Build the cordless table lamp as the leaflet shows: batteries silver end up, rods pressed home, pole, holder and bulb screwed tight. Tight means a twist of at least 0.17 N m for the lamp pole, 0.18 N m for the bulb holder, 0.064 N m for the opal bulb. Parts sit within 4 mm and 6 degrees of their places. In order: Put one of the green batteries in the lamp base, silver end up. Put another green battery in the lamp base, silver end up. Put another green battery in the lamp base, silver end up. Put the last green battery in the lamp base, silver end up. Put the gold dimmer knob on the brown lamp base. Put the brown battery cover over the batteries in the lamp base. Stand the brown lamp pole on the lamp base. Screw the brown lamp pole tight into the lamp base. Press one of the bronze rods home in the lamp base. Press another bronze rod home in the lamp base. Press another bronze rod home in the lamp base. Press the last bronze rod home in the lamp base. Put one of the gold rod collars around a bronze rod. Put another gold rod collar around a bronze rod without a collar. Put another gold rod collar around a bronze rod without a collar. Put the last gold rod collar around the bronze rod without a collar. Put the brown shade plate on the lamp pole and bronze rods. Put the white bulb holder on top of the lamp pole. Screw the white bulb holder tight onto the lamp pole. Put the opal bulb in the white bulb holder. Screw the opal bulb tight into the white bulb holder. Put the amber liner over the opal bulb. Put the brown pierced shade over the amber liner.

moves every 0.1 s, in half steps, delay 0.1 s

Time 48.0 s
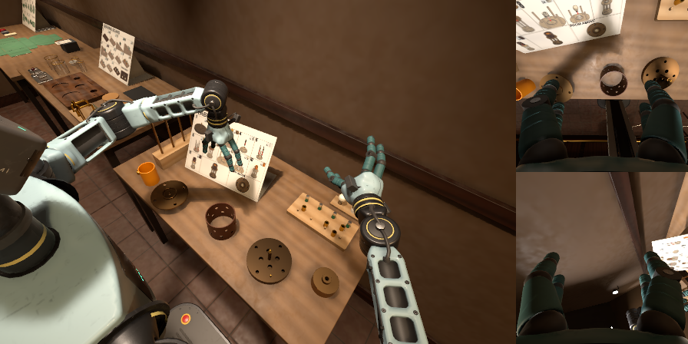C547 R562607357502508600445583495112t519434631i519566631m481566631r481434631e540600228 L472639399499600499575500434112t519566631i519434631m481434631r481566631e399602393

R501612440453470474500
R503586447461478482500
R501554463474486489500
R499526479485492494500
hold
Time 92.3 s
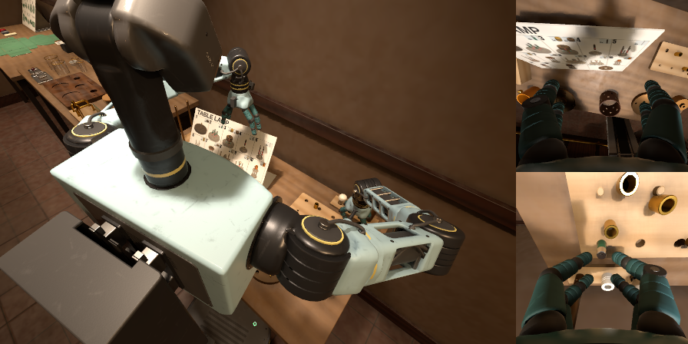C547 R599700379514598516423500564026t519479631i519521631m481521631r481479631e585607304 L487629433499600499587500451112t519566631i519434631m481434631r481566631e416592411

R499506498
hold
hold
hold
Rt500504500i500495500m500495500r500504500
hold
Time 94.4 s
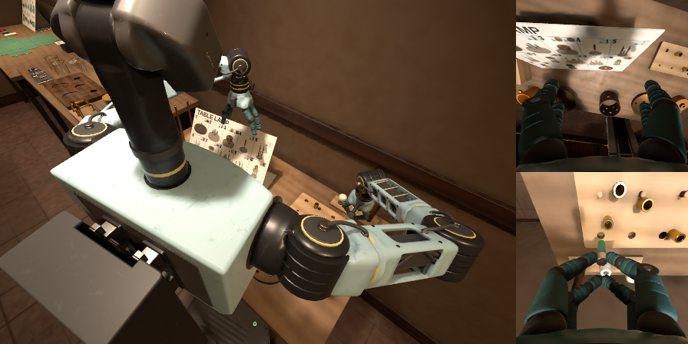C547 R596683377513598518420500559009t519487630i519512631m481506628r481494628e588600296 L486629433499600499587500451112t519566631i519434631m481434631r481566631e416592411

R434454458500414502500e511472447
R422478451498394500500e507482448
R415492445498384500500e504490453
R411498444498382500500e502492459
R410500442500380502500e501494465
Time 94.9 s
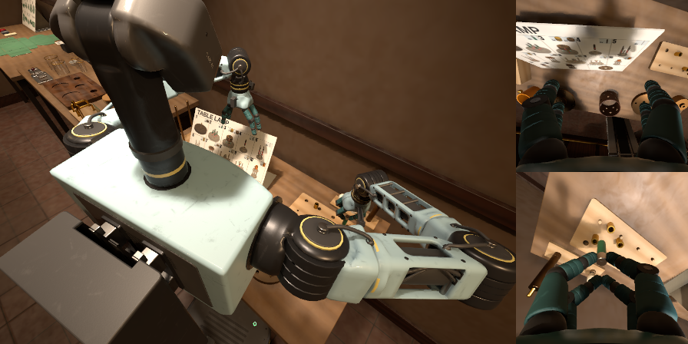C547 R582677369501598521400501499009t519487630i519512631m481506628r481494628e590595287 L487629432499600499587500451112t519566631i519434631m481434631r481566631e416592411

R408500441500380502500e500494475
R406498441500380502500
R403498442498380501500
R405496445498380501500
R405498445498380501500
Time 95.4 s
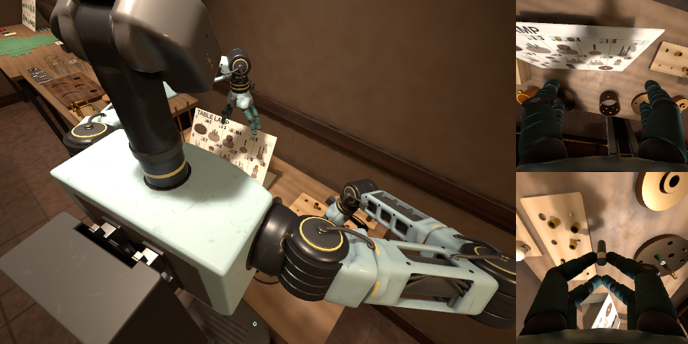C547 R559677355483598512444501417009t519487630i519512631m481506628r481494628e590594281 L487629432499600499587500451112t519566631i519434631m481434631r481566631e416592411

R407500443500380502500
R405502443500380502500
R403502442500382500500e500508541
R403502442500382500500e499506553
R405502443498382500500
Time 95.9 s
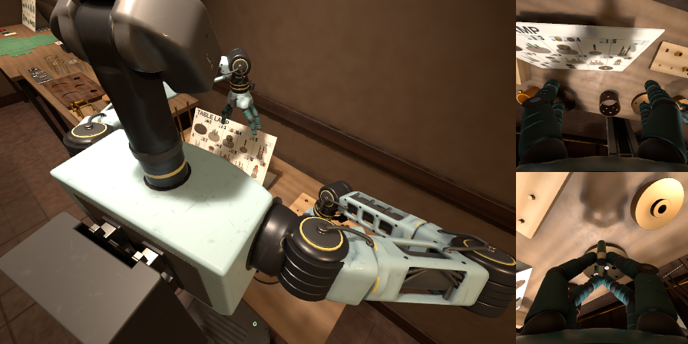C547 R539678343480598495529501404009t519487630i519512631m481506628r481493628e590596287 L487629432499600499587500451112t519566631i519434631m481434631r481566631e416592411

R405500443498382501500
R403498442498382501500
R411502446500386502500
R423510453500392500500
R442534462500414500500
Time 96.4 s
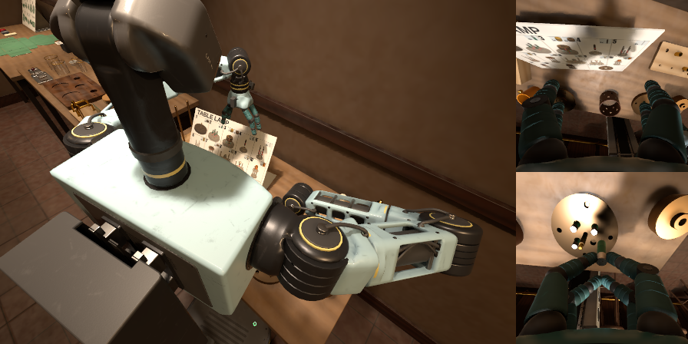C547 R521679331492598481592500461009t519487630i519512631m481506628r481493628e586601304 L486629433499600499587500451112t519566631i519434631m481434631r481566631e416592411

R457566473500448500500e468538560
R472582480
R486578488
R496556493
R499534496
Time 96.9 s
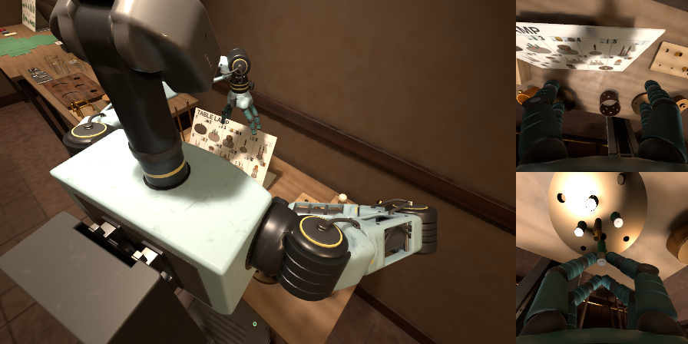C547 R515693328497598479599500483009t519487630i519512631m481506628r481493628e581609313 L486629433499600499587500451112t519566631i519434631m481434631r481566631e416592411

R500516498
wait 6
R500500498
hold
hold
hold
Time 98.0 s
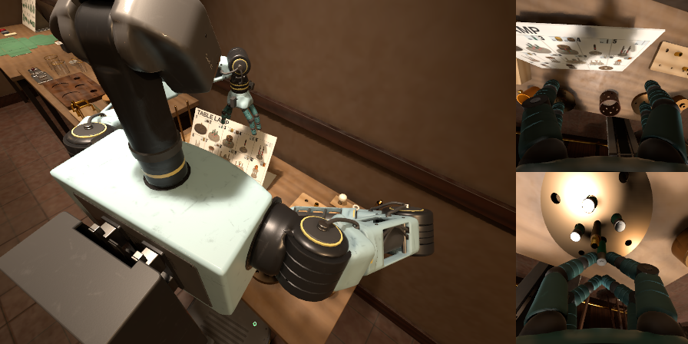C547 R516695327496598479598500482009t519487630i519512631m481506628r481493628e581610312 L486629433499600499587500451112t519566631i519434631m481434631r481566631e416592411

R500500500
R500504500
R500508500
R500512498
R500514498
R500514498
R500514498
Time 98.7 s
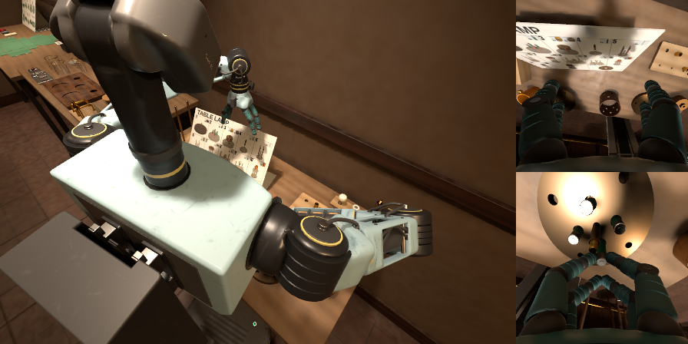C547 R516697328496598479598500482009t519487630i519512631m481506628r481494628e580610313 L486629433499600499587500451112t519566631i519434631m481434631r481566631e416592411

R500514500
R500514500
R498514500
R499512498
R500514498
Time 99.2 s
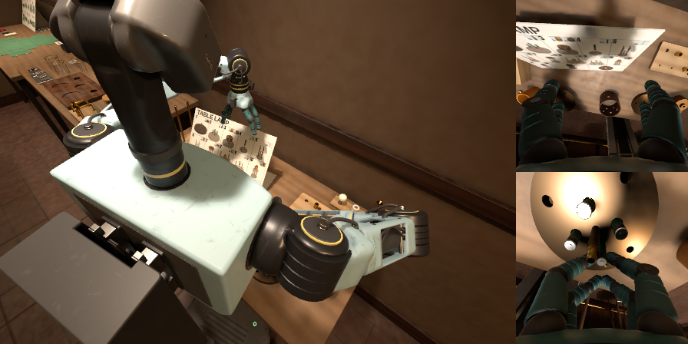C547 R516701328496598479598500482009t519487630i519512631m481506628r481493628e579612313 L486629433499600499587500451112t519566631i519434631m481434631r481566631e416592411

R500510498
R499498498
R500498498
hold
hold
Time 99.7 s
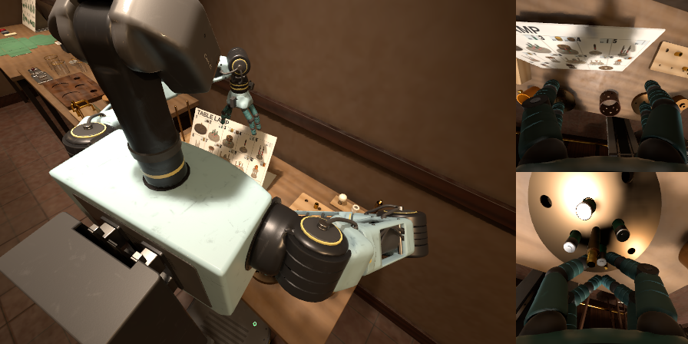C547 R516701328496598480598500482009t519487630i519512631m481506628r481493628e579613313 L486629433499600499587500451112t519566631i519434631m481434631r481566631e416592411

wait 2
Rt500508497i500488495m500494497
Rt500504499i500494498m500497499r500503499
Rt500499500i500501500m500501500r500499500
Rt500497500i500503500m500503500r500497500
Rt500496500i500504500m500504500r500496500
Rt500494500i500506500m500509501r500492501
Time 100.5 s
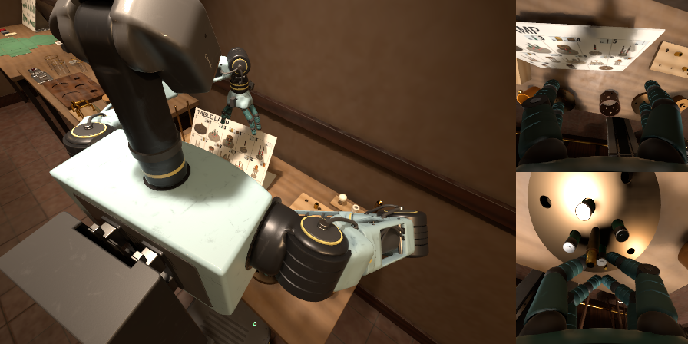C547 R516701328496598479598500482014t518485631i519514631m481508628r481491628e579612313 L486629433499600499587500451112t519566631i519434631m481434631r481566631e416592411

R499500498t500496500m500510502r500491502
Rm500508502r500492502
Rm500505501
R499486498m500503501r500497501
R498466500
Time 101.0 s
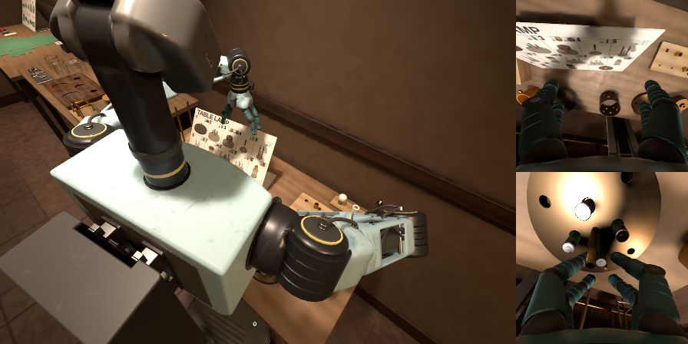C547 R516701328496598479598500482023t518480631i519520631m481518630r481482630e579613313 L486629433499600499587500451112t519566631i519434631m481434631r481566631e416592411

R500440498
R506418500m500501500
R532420502502500499500r500499500
R567436505507500498500
R596462510509500498500
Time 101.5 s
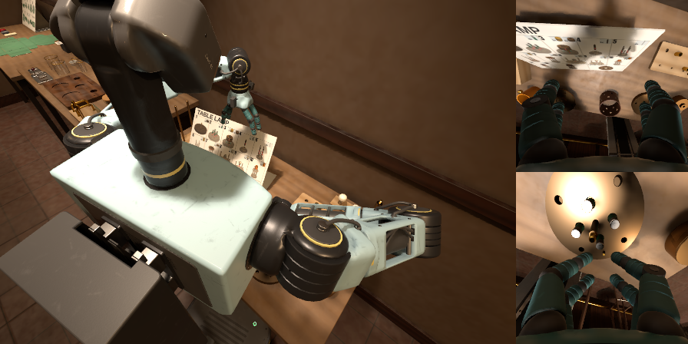C547 R519688328497598481598500482024t518480631i519520631m481520631r481480631e585604307 L486629433499600499587500451112t519566631i519434631m481434631r481566631e416592411

R614482513511500497500
R622494515511500497500
R625498513513500497500
R627498514513500497500
R627498514513500497500
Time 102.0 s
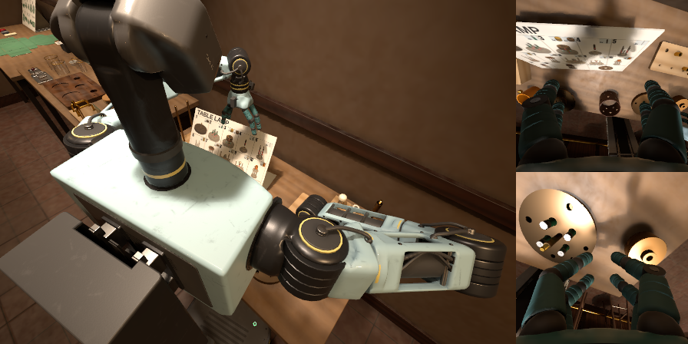C547 R541684331498599488598500482024t518480631i519520631m481520631r481480631e590596289 L487629432499600499587500451112t519566631i519434631m481434631r481566631e416592411

R624498515513500497500
R618498514511500497500
R600498513511500497500
R578498510509500496500
R548500506
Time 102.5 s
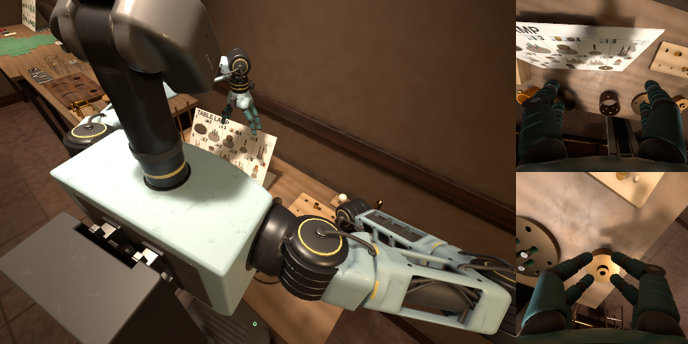C547 R567684334499600497598501482024t518480631i519520631m481520631r481480631e589592273 L487629432499600499587500451112t519566631i519434631m481434631r481566631e416592411

R526500503
hold
hold
hold
R498498500
hold
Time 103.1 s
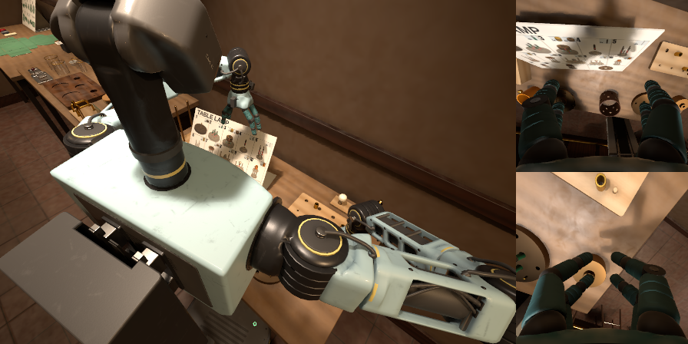C547 R574685335500600500598500482024t518480631i519520631m481520631r481480631e588591271 L487629432499600499587500451112t519566631i519434631m481434631r481566631e416592411

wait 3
B500501495
B500504482
B500508466
B500512452
B501514441
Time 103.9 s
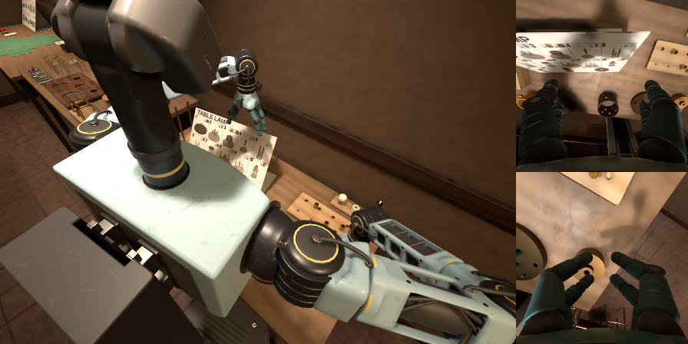C547 R574685326500600500596500474024t518480631i519520631m481520631r481480631e583591261 L496629431499600499583500444112t519566631i519434631m481434631r481566631e424592416

B501516433
B501517429
B501517429
B501515433
B500513442
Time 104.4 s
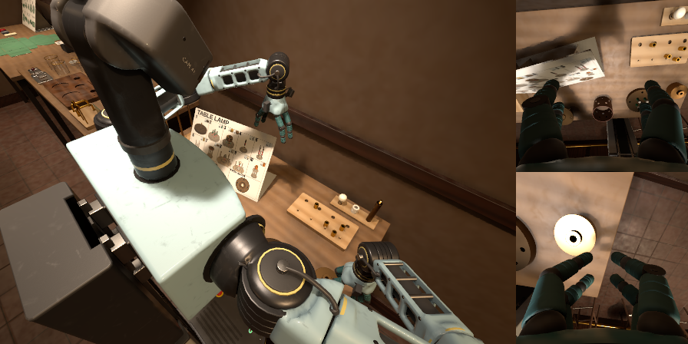C547 R571684304500600500588500452024t518480631i519520631m481520631r481480631e567591241 L518629424499600499568500426112t519566631i519434631m481434631r481566631e443592425

B500511454
B500507469
B500503485
hold
hold
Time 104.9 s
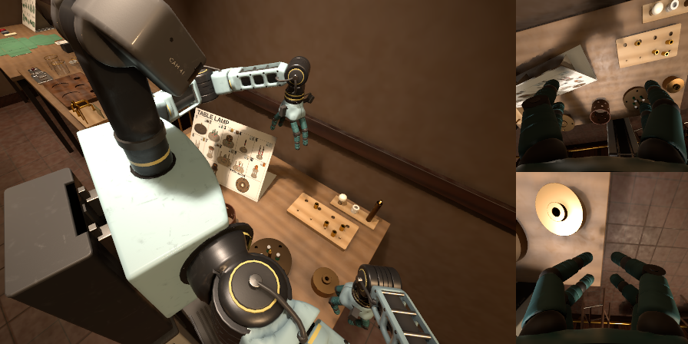C547 R567684293500600500581500442024t518480631i519520631m481520631r481480631e553591229 L530629419499600499558500419112t519566631i519434631m481434631r481566631e457592429

hold
hold
L474504504500492500500t500497500i500504500m500504500r500496500e479494509
L449512507498484500500t500488500i500512500m500512500r500488500e452492519
L412522513498472501500t500488500i500512500m500512500r500488500e417500526
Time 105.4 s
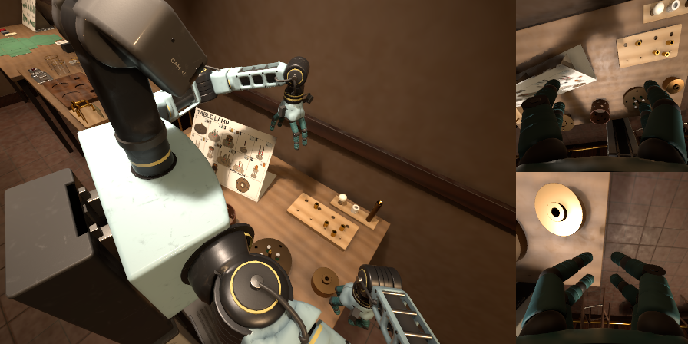C547 R567685292500600500581500442024t518480631i519520631m481520631r481480631e553591229 L527630419499600499561500421106t519561631i519439631m481439631r481561631e454591431

L384530516496464501500t500489500i500511500m500511500r500489500e390510526
L366534517495456503500t500489500i500511500m500511500r500489500e371508521
L360536516493454502500t500489500i500511500m500511500r500489500e361508510
L359534518493454504500t500489500i500511500m500511500r500489500e358498499
L361532518493454504500t500489500i500511500m500511500r500489500
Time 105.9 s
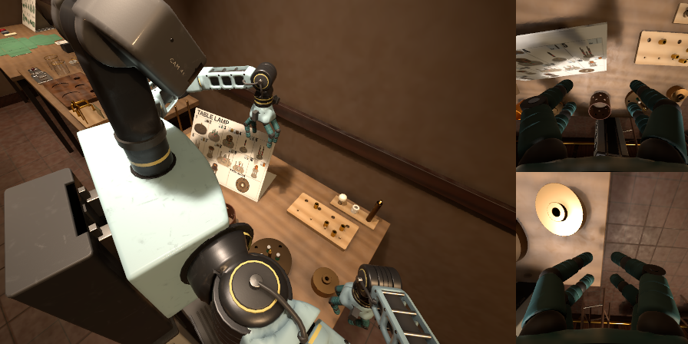C547 R567684293500600500581500442024t518480631i519520631m481520631r481480631e553591229 L503637422500600496580498440074t519544631i519454631m481454631r481546631e432592435

L363530521493454504500t500489500i500511500m500511500r500489500
L360530522495454505500t500488500i500511500m500511500r500489500
L360532522495454505500t500488500i500512500m500512500r500488500
L361532520495454505500t500494500i500512500m500512500r500488500
L363534519495454505500t500495500i500506500m500506500r500494500
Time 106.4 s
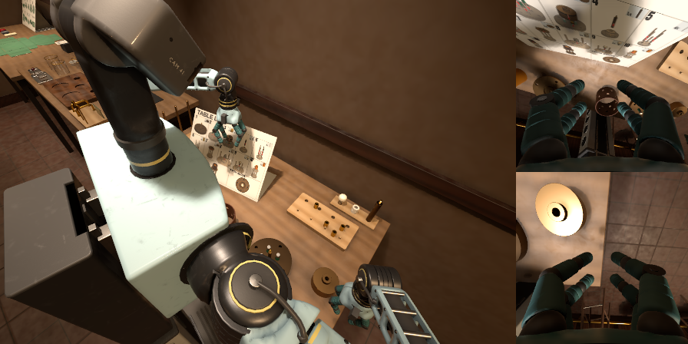C547 R567684293500600500581500442024t518480631i519520631m481520631r481480631e553591229 L474644427500600492596498471040t519526632i519470632m481470632r481530632e401588429

L363534519495454505500t500498499i500502499m500502499r500498499
L363534521495454503500t500493498i500507498m500507498r500493498
L363534521496454501500t500499500i500501500m500501500r500499500
L363532521496454501500t500497500i500506499m500506499r500494499
L363532521496454501500t500502501i500500501m500500501r500500501
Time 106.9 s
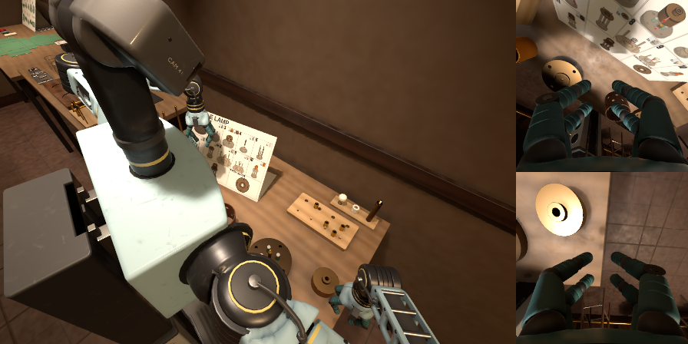C547 R567684293500600500581500442024t518480631i519520631m481520631r481480631e553591229 L441652432502599488600499508027t519521631i519478631m481478631r481522631e375574407

L363532521496454499500e458466415
L363534521496454499500e466476423
L361534518497454497500i500499500m500499500r500501500
L359532518496454499500
L359532518496454499500
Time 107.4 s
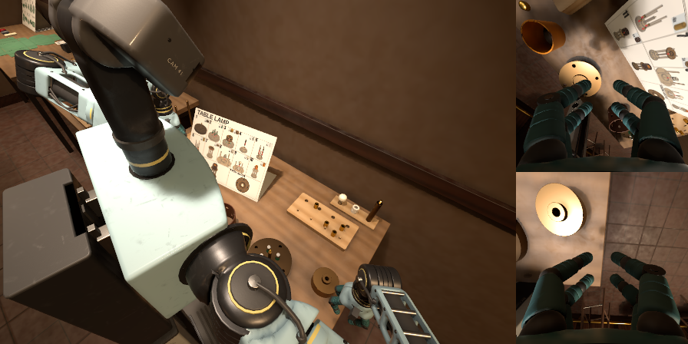C547 R567684293500600500581500442024t518480631i519520631m481520631r481480631e553591229 L415659436508599486592498539029t519523631i519478631m481478631r481522631e368569394

L360534516496454499500
L361534518496454499500e488516474
L363534519496454499500
L367534520496454499500
L373536519496454499500
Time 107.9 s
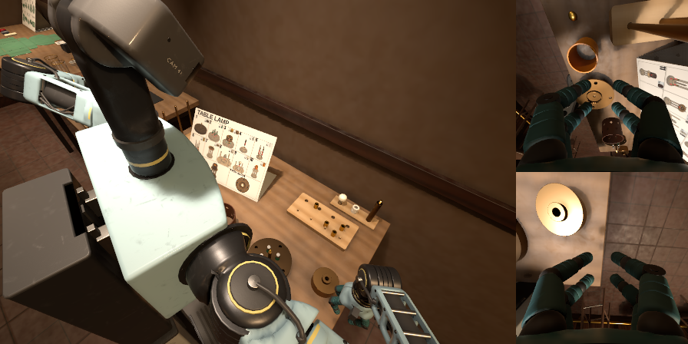C547 R567684293500600500581500442024t518480631i519520631m481520631r481480631e553591229 L386666440515598486573498568029t519523631i519478631m481478631r481523631e365570386

L390544517496458499500
L410556514498464501500
L433582512500476502500e502558532
L450606508e507570539
Re500500500 L470624505e512586540
